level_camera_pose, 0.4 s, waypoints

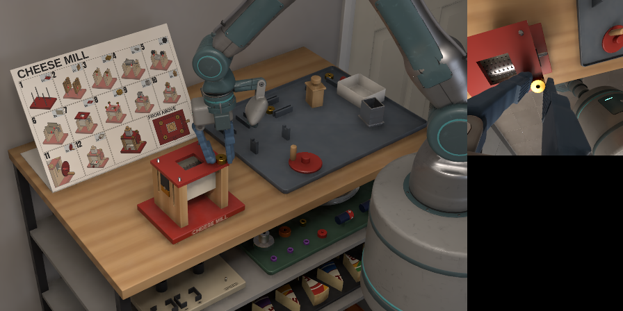R -8 1009 1380, 10 99 1, 99 -11 10, 24. Base. Camera 1165, 0 59 81, 100 -1 0
R498752595510599501599489510024 B500500500

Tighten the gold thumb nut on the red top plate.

R498752594510599497593490464000
